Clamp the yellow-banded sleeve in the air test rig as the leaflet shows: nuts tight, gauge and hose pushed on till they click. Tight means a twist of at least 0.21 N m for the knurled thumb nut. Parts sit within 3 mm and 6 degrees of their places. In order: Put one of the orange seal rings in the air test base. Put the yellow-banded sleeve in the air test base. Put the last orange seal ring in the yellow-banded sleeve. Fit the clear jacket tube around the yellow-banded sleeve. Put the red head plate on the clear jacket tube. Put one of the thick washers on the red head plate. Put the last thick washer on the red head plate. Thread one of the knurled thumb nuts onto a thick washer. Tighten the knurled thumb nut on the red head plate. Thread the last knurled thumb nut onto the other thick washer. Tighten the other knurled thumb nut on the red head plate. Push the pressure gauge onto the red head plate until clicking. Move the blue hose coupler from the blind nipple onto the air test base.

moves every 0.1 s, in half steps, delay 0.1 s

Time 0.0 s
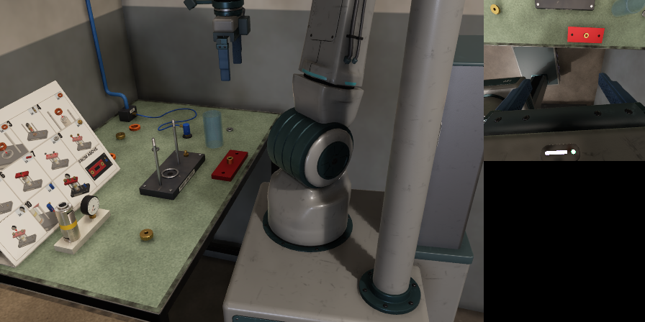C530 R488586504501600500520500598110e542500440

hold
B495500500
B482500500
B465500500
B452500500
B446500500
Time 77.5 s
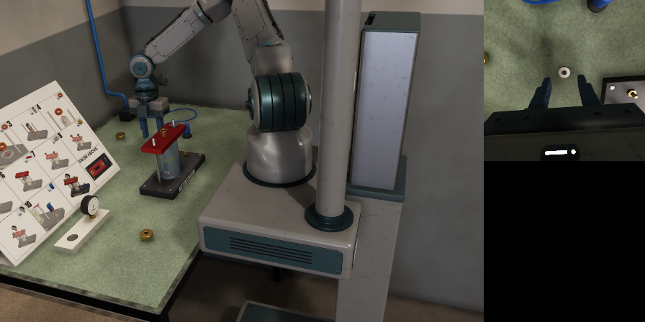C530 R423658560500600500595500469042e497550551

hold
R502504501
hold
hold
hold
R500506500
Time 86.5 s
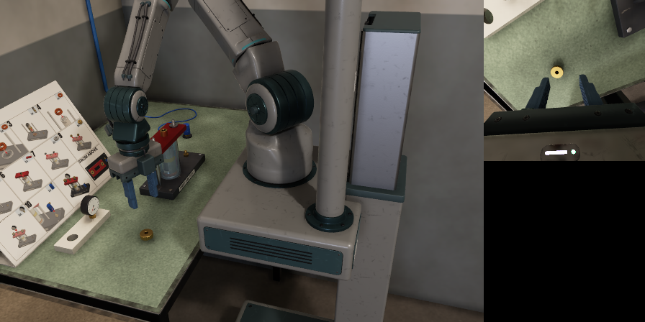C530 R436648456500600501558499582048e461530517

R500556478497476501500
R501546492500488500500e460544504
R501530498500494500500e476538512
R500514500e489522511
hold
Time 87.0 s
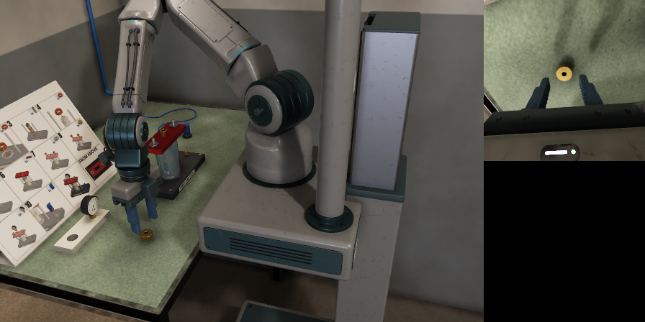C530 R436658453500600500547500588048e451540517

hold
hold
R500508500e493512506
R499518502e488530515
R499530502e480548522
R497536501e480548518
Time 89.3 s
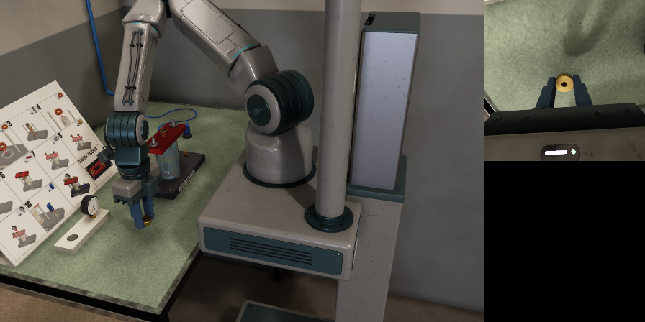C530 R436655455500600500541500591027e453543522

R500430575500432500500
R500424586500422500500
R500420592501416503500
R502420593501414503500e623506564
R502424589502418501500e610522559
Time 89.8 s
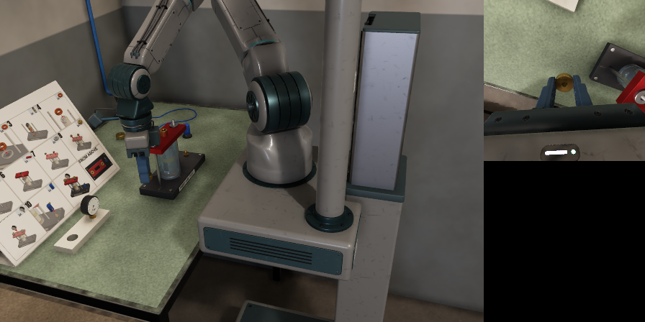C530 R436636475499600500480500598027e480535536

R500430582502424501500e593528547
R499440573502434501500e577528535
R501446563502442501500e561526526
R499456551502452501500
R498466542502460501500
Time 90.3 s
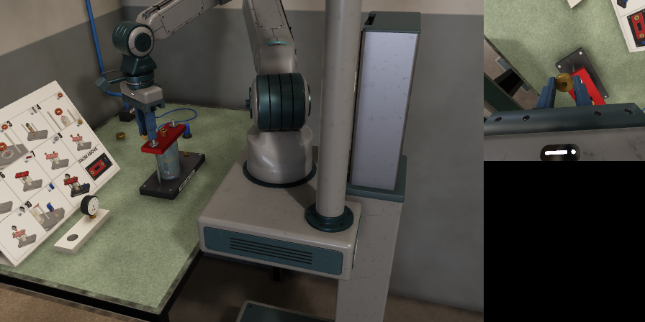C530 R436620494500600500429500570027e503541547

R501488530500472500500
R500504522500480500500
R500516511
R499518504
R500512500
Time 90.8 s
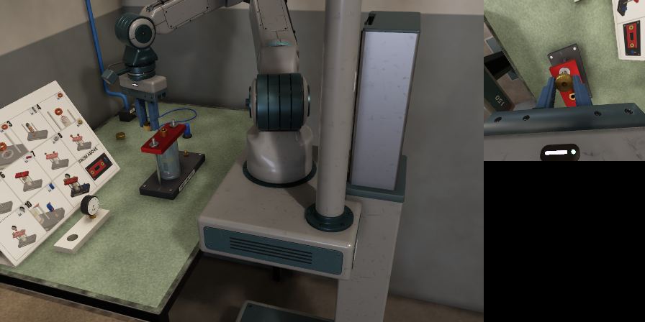C530 R436619500500600500417500555027e508545550

hold
R500500500
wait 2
R500502500
R501506503
R503510503
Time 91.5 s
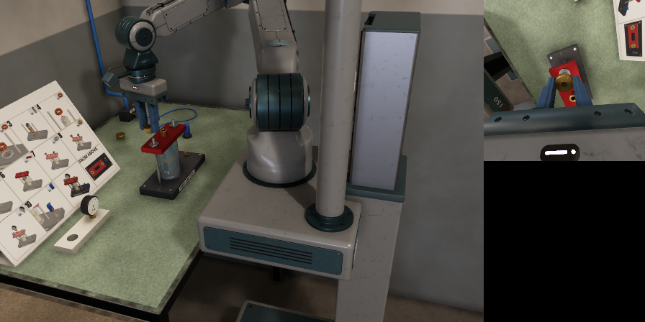C530 R436620500500600500417500555027e508545550

R503512503e500512506
R501510503
R501510503
R501512503
R501512503
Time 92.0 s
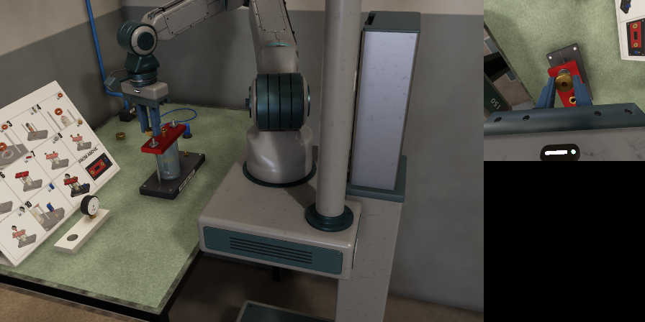C530 R437623500500600500417500555027e508547551

R502512501
R500512500
R500512500
R500512500500498500500
R500512500
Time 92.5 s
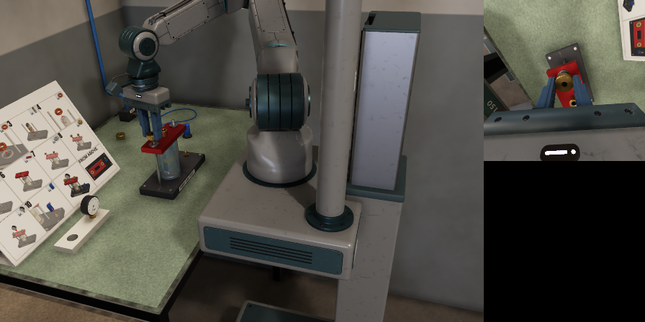C530 R437627501500600500417500555027e507549552

R500508500
hold
hold
R500502500500526500500
R500502500500554500500e500480489
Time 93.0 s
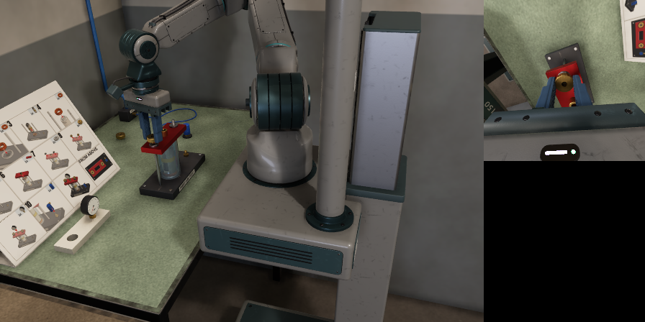C530 R437628501500600500416500555027e507549552

R500502500500582500500
R500502500498598499500e499462476
R500504500499608497500
R500504500498610499500e499454470
R500504500498610499500
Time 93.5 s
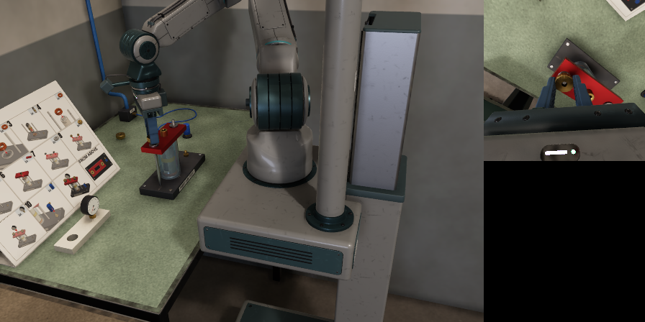C530 R437628501500600500470500595027e507540547

R500504500498610499500e497454464
R500504500498610499500
R500504500496610499500
R500504500496610499500e490452455
R500504500498610499500
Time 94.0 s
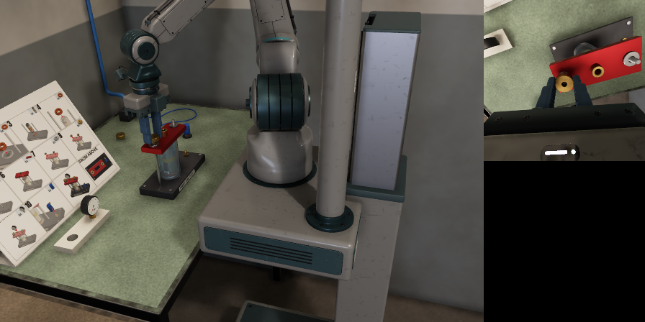C530 R437628501499600500560500580027e506527537

R500504500498610499500e488456450
R500504500498610499500
R500504500498610499500
R500504500499608497500e481462445
R500504500499594497500
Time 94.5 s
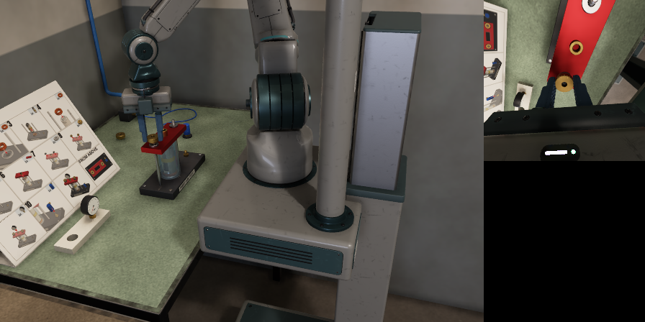C530 R437628501500600500599500488027e503513521

R500504500498574499500
R499504502500542500500
hold
R499502502500504500500
hold
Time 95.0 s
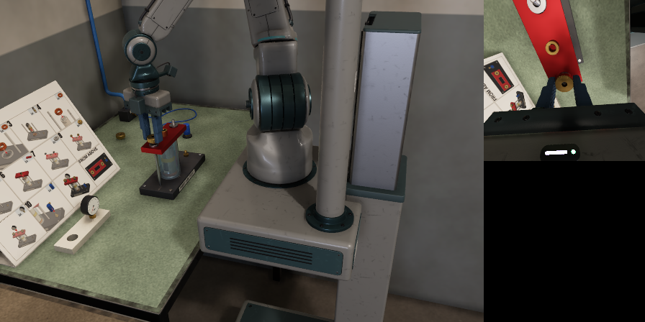C530 R437628501500600500585500448027e501510515

R499502502500500500500
R500500500
hold
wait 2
R500500500500500500514
R500500500500500500510
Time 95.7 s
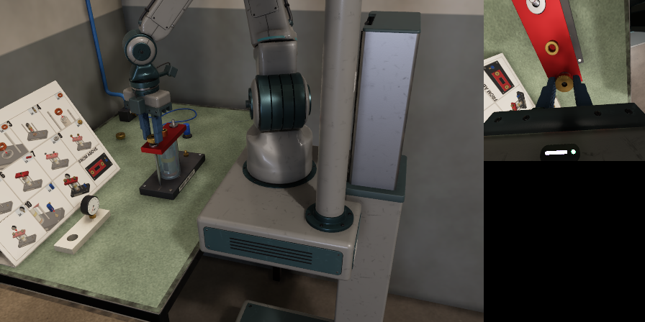C530 R437628501500600500585500447027e501510515

hold
hold
R500500500500490500500
R500502500500464500500
R500504500500434500500
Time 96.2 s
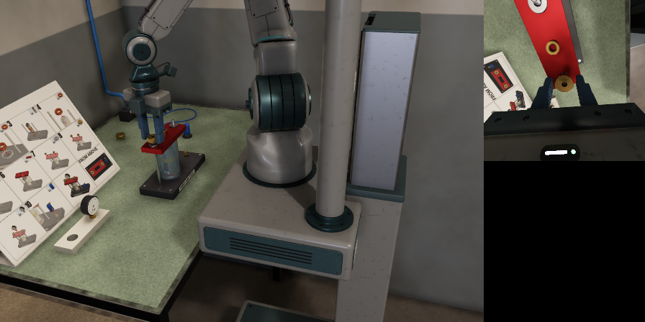C530 R437628501500600500590500456037e502511517

R500502500500406500500
R500500500502388501500
R500500500502382501500e517552567
R500500500500380500500
R500500500500380500500
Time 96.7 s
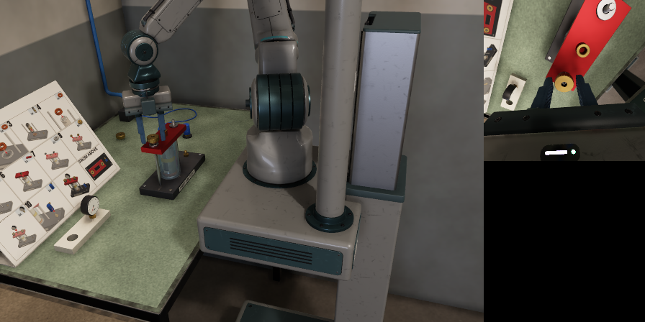C530 R437628501500600500593500536037e504519528

R500500500501380503500
R501502498501380503500e507558552
R500500500500382500500
R500500500500382500500e501560546
R500500500502380501500
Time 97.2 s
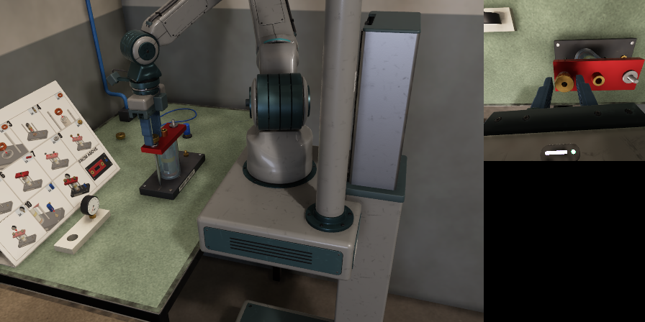C530 R437628501500600500516500599037e507533542

R501500498501380503500e501558537
R500500500502380501500
R500500500502380501500e496556531
R500500500502380501500
R500502500501382503500
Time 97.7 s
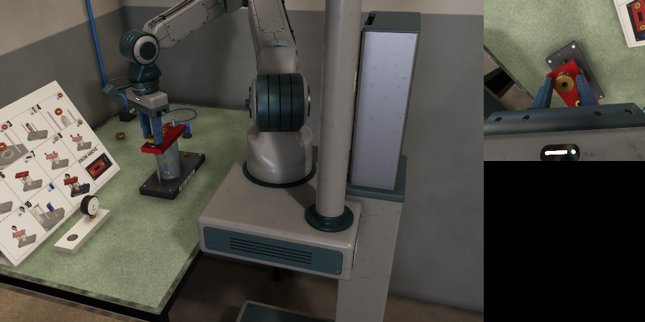C530 R437628501500600500423500563037e507547551

R500500500501382503500e499520508
R500500500502380501500
R500500500502380501500e495496496
R498502499500380500500
R500500500502380501500e501490496
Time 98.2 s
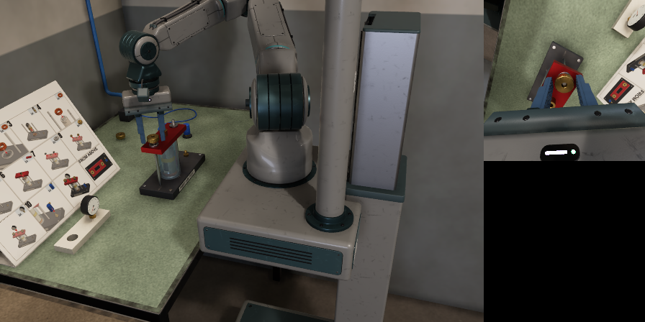C530 R437628501500600500406500466037e506553554

R501500498499380502500
R502498501501380503500e504490495
R500500500499380502500
R500500500502388501500e497500501
R498502499500406500500e500496500
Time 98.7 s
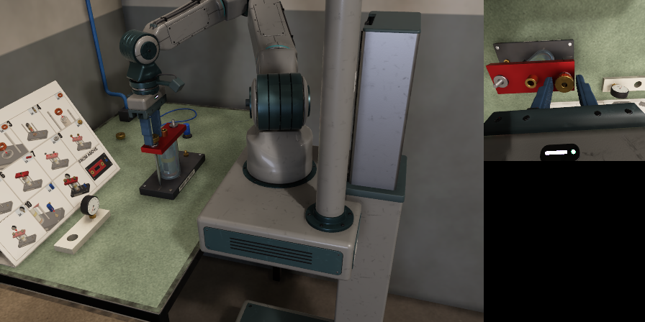C530 R437628501500600500482500402037e506553554

R500500500502430501500
R500498500500462500500
hold
R500500500500500500500
R501500498500502500484
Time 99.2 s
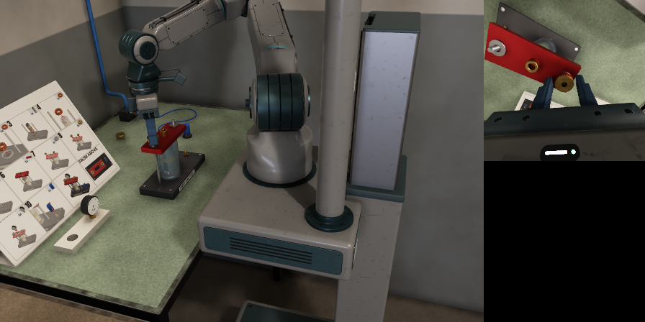C530 R437628501500600500523500403037e506554554

hold
hold
hold
R501500498500510500500
R501500498500536500500
R501500498500566500500
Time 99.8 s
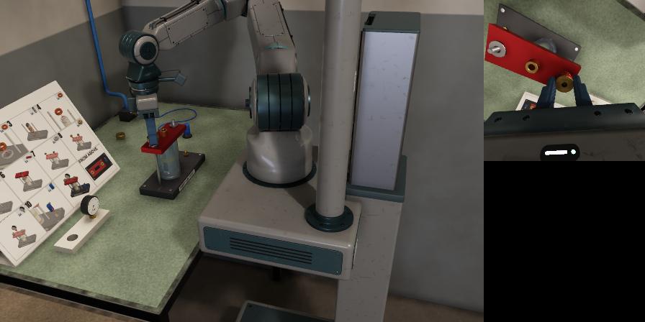C530 R437628501500600500521500402027e506553554

R501500498498594499500
R500500500498612499500e503454475
R500500500498620499500
R500500500498620499500
R501500498498620499500e499448465
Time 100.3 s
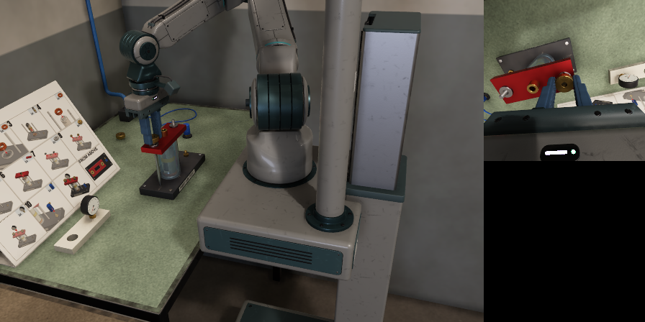C530 R437628501500600500436500423027e507539546

R501500498498620499500
R501500498498620499500
R500500500498620499500
R500502500496620499500
R500502500496618499500
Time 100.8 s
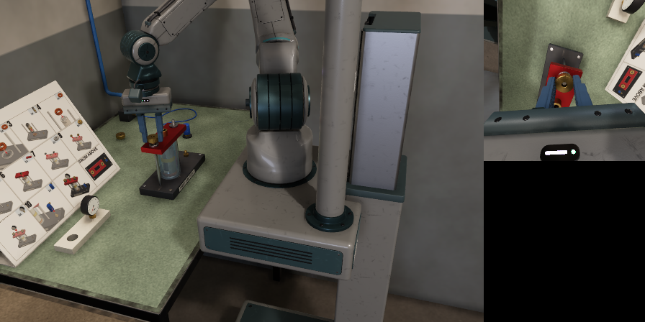C530 R437628501499600501400499506027e506528538

R500502500499618497500
R500502500499620497500
R500502500499620497500
R500502500499620497500
R500502500499620497500
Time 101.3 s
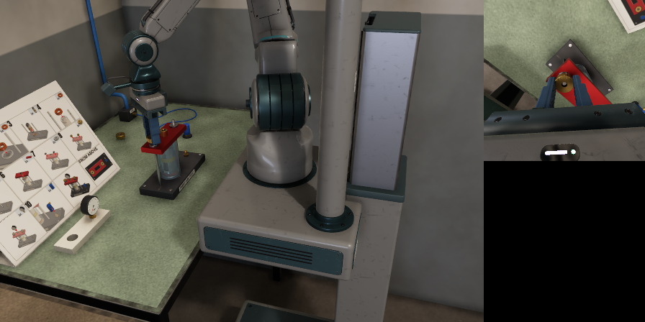C530 R437628501499600500454500589027e503515523

R500502500499620497500
R499502502498618499500
R499502502498618499500
R499502502498620499500
R499502502498620499500
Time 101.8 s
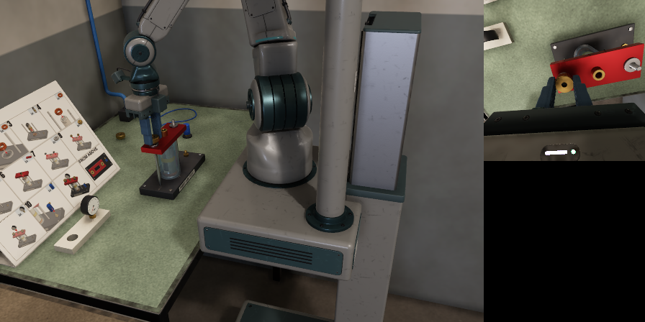C530 R437628501500600500554500584027e498506508

R499502502498620499500
R499502502498620499500e491492475
R499502502498620499500e497498490
R499502502498618499500e498500499
R499502502498618499500e499500504
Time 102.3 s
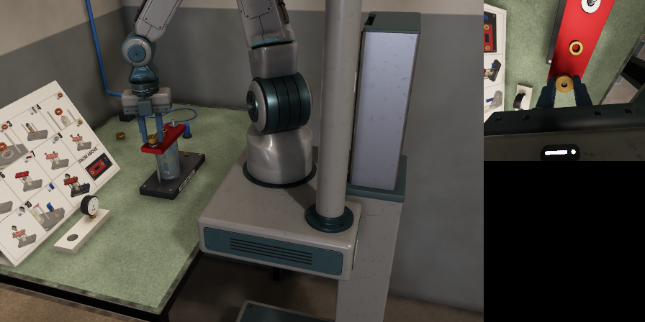C530 R437628500500600500600500496027e495503499

R499502502498612499500e498498499
R499502502498596499500
R499502502500570500500
R499500502500536500500
hold
